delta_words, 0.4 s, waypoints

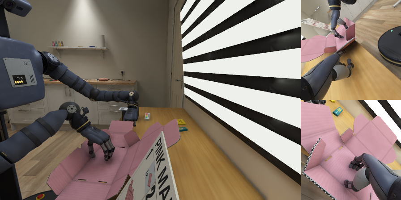R -203 359 529, -1 100 -3, 100 1 5, 42, tips 14 17 124, 20 72 124, 4 76 125, -12 77 122, -27 79 109. L -130 367 786, 0 100 0, 11 0 99, 0, tips 32 -77 95, 26 -140 101, 5 -40 64, -10 -38 59, -22 -38 57. Base. Camera 376, 0 22 98, 100 -2 0

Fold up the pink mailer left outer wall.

R left 2 down 15 near 2 tipnear 1 tipleft 1 open 1t501501500i500503501m500500500r500500500l500500500 L left 2 up 2 near 7 tipaway 0t500500501i501495494m500500501r499501500l500500500 B500500500
